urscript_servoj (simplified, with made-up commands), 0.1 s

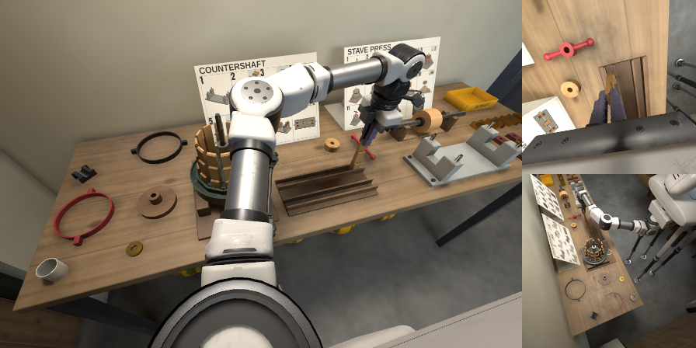R joints 11 103 93 73 77 91 7, 650 -456 979, 0 0 -100, -100 1 0, 7. Torso joints 628. Base. Camera 245 -21 1416, 63 -17 -76, -26 -96 0
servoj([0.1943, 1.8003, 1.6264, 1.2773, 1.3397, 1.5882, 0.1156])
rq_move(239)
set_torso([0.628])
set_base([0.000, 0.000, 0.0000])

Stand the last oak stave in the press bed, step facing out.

servoj([0.1994, 1.8404, 1.5991, 1.2493, 1.3106, 1.6317, 0.1255])
rq_move(255)
set_base([0.000, 0.000, 0.0001])
